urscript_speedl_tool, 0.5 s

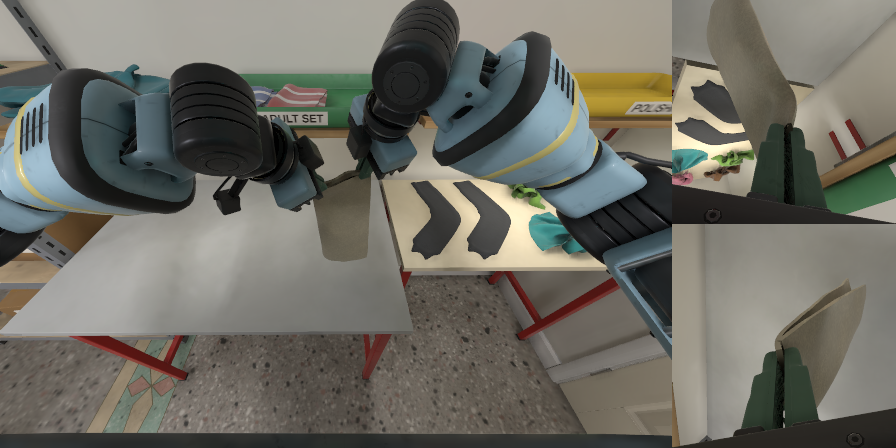R 52 228 362, -12 88 46, 40 47 -79, 4. L -32 233 325, 35 72 60, -38 -47 80, 3. Base. Head 0 46. Camera 1299, 0 72 70, 100 0 0

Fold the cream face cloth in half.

speedl(in_tool([0.016, -0.060, -0.114, 0.38, 0.03, 0.34]), a=5) # right
rq_move(255) # right
speedl(in_tool([-0.067, 0.102, -0.074, -0.15, -0.15, 0.48]), a=5) # left
rq_move(255) # left
set_base([0.000, 0.000, 0.000])
set_head([0.00, 0.00])
